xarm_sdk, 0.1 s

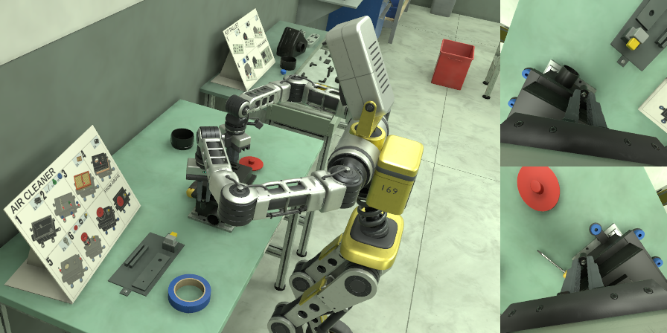R 443 1 106, -1 0 -100, -88 47 1, 14. L 440 216 106, 0 1 -100, 92 40 1, 14. Base. Camera -61 1363 1075, 25 -79 -56, -92 -38 11
right.set_servo_cartesian([443.3, 0.8, 105.6, 179.6, 0.0, -117.9])
right.set_gripper_position(106)
left.set_servo_cartesian([439.9, 216.5, 106.1, 179.6, -0.3, 113.4])
left.set_gripper_position(106)
base.move(0.0, 0.0, 0.0)

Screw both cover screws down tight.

right.set_servo_cartesian([443.2, 0.7, 105.6, 180.0, 0.3, -118.5])
right.set_gripper_position(0)
left.set_servo_cartesian([439.8, 216.7, 106.0, 179.7, 0.2, 113.4])
left.set_gripper_position(0)
base.move(0.1, 0.0, 0.0)
